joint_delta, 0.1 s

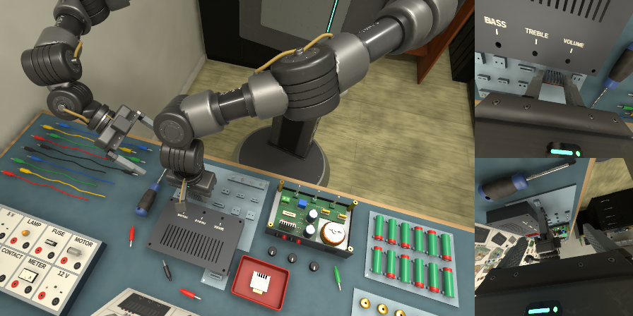R joints 83 42 -86 80 -62 39 35, 563 -186 141, -16 75 -64, -98 -20 0, 110. L joints 93 -18 -120 50 -67 22 -7, 577 -54 43, 0 0 -100, 21 -98 0, 39. Torso joints 705. Base. Camera 777 200 719, -45 -28 -85, -50 86 -2

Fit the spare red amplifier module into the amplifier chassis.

L503501503504498499502490 B500500500
